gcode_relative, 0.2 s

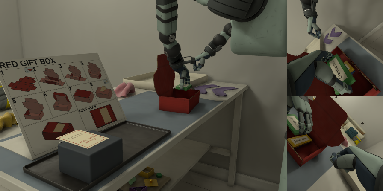R 507 -297 923, -7 16 -98, 85 52 3, 0, tips 29 55 86, 17 35 53, 4 34 54, -8 32 49. L 439 -99 888, -11 -7 -99, -38 93 -2, 81, tips 13 14 101, 17 -94 101, 3 -94 102, -11 -95 100. Base. Camera -275 858 1123, 70 -68 -23, -70 -72 1

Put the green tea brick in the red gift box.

T2 G91 G1 X12.1 Y-18.8 Z-15.4
